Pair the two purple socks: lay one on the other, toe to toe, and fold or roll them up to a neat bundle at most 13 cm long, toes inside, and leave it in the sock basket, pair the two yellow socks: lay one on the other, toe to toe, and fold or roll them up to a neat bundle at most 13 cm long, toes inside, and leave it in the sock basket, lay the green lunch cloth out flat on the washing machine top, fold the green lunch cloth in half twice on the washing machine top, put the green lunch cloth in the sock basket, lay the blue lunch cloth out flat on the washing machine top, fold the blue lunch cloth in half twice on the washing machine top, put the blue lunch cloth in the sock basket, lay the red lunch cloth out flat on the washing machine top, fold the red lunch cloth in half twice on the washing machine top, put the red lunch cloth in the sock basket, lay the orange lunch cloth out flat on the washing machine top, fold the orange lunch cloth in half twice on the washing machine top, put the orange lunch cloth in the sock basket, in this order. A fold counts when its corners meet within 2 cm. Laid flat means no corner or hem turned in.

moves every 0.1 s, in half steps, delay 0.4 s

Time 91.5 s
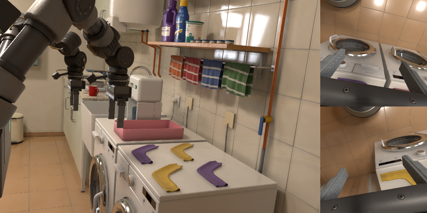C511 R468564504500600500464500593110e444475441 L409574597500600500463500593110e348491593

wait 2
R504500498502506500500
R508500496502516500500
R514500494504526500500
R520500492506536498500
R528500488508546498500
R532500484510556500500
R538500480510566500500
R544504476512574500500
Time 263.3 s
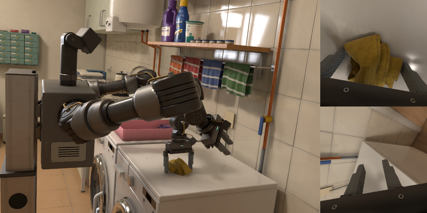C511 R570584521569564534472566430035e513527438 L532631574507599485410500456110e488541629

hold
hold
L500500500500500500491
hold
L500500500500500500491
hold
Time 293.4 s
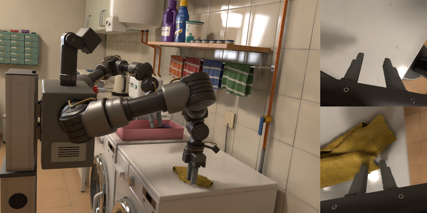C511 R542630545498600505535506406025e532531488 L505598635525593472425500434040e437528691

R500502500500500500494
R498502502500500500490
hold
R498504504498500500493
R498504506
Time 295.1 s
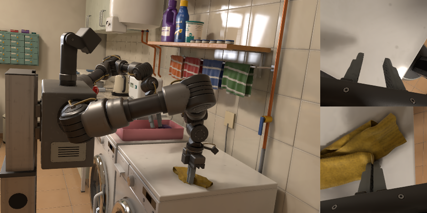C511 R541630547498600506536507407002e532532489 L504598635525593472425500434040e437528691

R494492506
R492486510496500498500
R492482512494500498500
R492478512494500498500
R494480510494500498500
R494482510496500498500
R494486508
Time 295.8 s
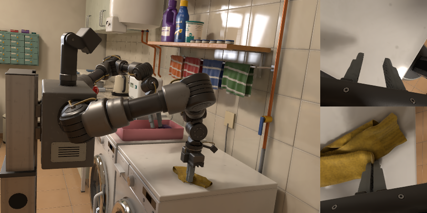C511 R540628549498600504536504407002e531530493 L505598635525593472425500434040e437528691

R496490504498500500500
hold
R500498500
hold
hold
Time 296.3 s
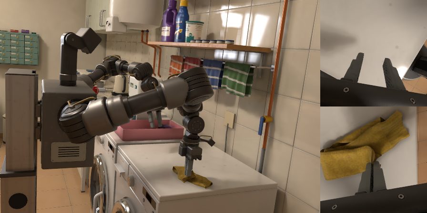C511 R539624551500600501536501407002e530526496 L504598635525593472425500434040e437528691

R500504502
R500508502
R498514502
R498518502
R498520504
R498520504
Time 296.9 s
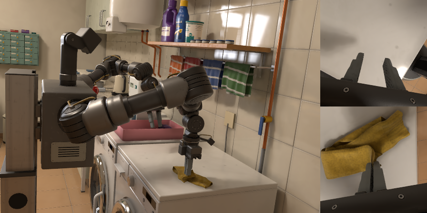C511 R539624552500600500536500407002e530526497 L504598635525593472425500434040e437528691

R498516504
R498512502500500498507
R500506498
R500502494500500500512
R502500492
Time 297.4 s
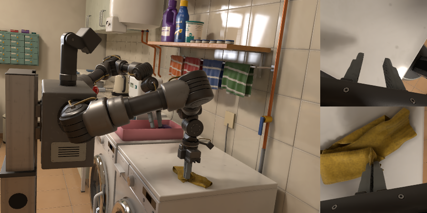C511 R538629553500600500536500407002e531530499 L504598635525593472425500434040e437528691

R504500492500500500509
R504498492
R502496494500500500504
R502490496
R504482500500500498504
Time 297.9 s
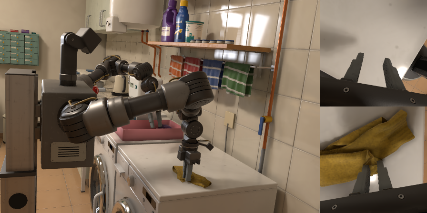C511 R538629552500600500536500407022e531530498 L504598635525593472425500434040e437528691

R504472506502500494500
R504466508504500492504
R502468508504500490500
R502476508504500490500
R498488512504500488500e492482506
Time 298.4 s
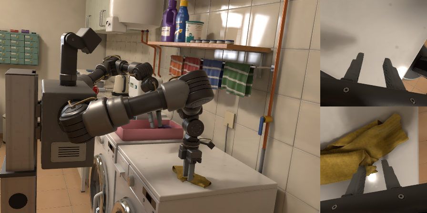C511 R539626551502600501536500407032e530528496 L505598635525593472425500434040e437528691

R494498514504500488500
R490502516506500488500
R488504518506500488500
R490504514504500490500
R492504510502500492500
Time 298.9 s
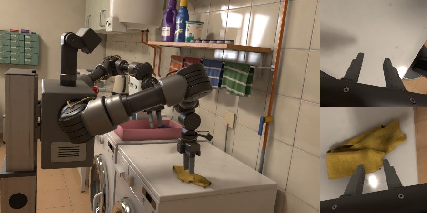C511 R539621554511599504536500407036e528523497 L505598635525593472425500434040e437528691

hold
hold
hold
hold
R498500500
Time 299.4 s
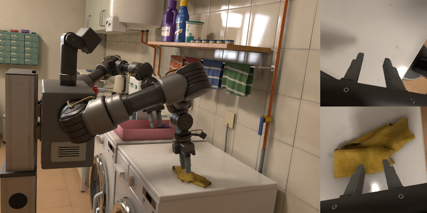C511 R537622557519598507536500407036e528523499 L504598635525593472425500434040e437528691

R498502500502500498500
R498504500502500496500
R500510498504500494500
R500516496504500490500
R500520494506500486500
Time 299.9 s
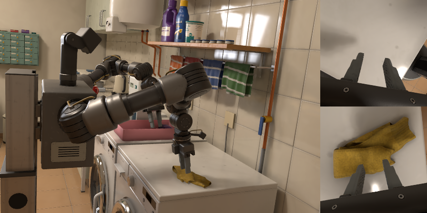C511 R537622557519598508536500407036e528524499 L504598635525593472425500434040e437528691

R498522496506500484500
R498522496508500484500
R498518496508500486500
R498516496506500488500
R498512496504500492500
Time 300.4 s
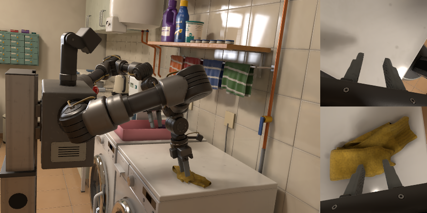C511 R537626556529595511536500407036e529526499 L504598635525593472425500434040e437528691

R498508498502500496500
hold
R500506498500500500492
R500506500
R500504502498500500490
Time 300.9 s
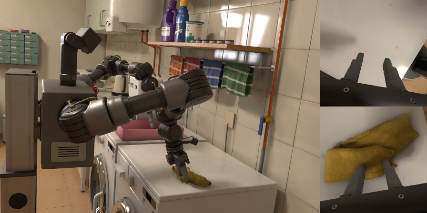C511 R537629556537592516536502407036e530529500 L504598635525593472425500434040e437528691

R498504502498500500494
R498506504498500500490
R498506504
R498504504498500502493
R498504506
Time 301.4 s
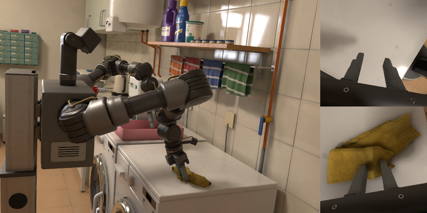C511 R536629556538591517536502407023e530529500 L504598635525593472425500434040e437528691

R498506506498500500496
R498506508
R498504506
R498506504500500502500
hold
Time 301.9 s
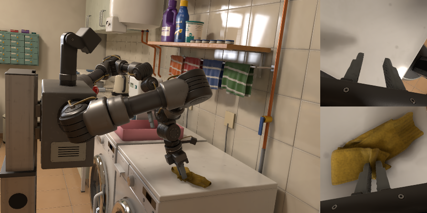C511 R536629557538591516536502407007e530529502 L504598635525593472425500434040e437528691

R500504502
hold
hold
R498500504
R498492508498500502500
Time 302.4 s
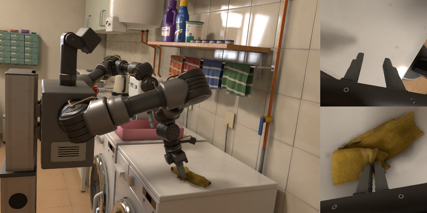C511 R536629558538591516536502407007e530529503 L504598635525593472425500434040e437528691

R496480514498500504500
R496468520498500504500e486470512
R492462522498500504500
R492458522496500504500
R494460520496500506500
R496464520
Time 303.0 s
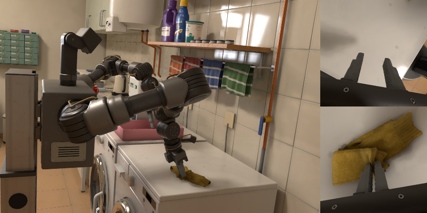C511 R535627560536592515536501407006e528526505 L505598635525593472425500434040e437528691

R496474516498500504500
R496482510
R498488504
R500496502
hold
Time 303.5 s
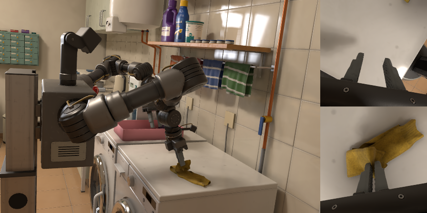C511 R534617565533594513536500407006e525519507 L504598635525593472425500434040e437528691

hold
hold
R500494500
R500486502498500502500
R500474508
R498464512498500504500
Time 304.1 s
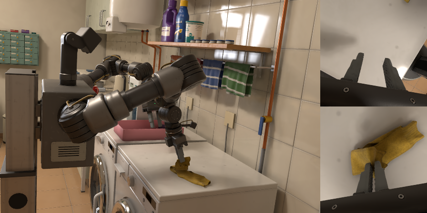C511 R533615567532594513536500407006e524518508 L505598635525593472425500434040e438528691

R498452514498500506500
R498446514498500506500e478466498
R500442514498500506500e474464500
R498438516498500506500
R498436516498500506500
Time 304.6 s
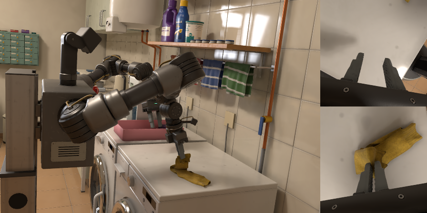C511 R533609568530595511536500407006e522514507 L505598635525593472425500434040e438528691

R500436512498500506500
R500442508498500504500
R500444506498500504500
R500448500498500504500
R504448494498500504500
